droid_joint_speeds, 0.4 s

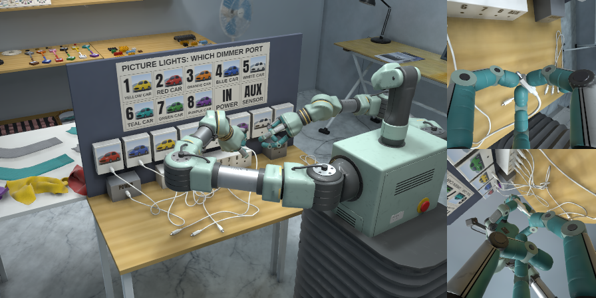R joints 86 34 -83 117 -123 41 78, 505 68 206, 32 83 -46, -91 15 -37, 31, tips 0 28 102, 19 11 147, -18 10 146. L joints 92 54 -88 109 -93 58 -29, 539 135 167, 30 -64 -71, 30 -64 71, 11, tips 0 15 133, 11 -6 132, -10 -7 132. Torso joints 282. Base. Camera -649 927 924, 76 -46 -47, -51 -86 0

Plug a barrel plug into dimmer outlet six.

[-0.08, -0.20, -0.03, -0.20, -0.12, -0.03, 0.02, 0.78, 0.000, 0.000, 0.000, 0.000, 0.000, 0.000, 0.000, 0.000, 0.000, 0.00, 0.00, 0.00, 0.00, 0.00, 0.00, 0.00, 1.00, 0.000, 0.000, 0.000, 0.000, 0.000, 0.000, -0.002, 0.002, 0.000, 0.001, 0.000, 0.000, 0.000]
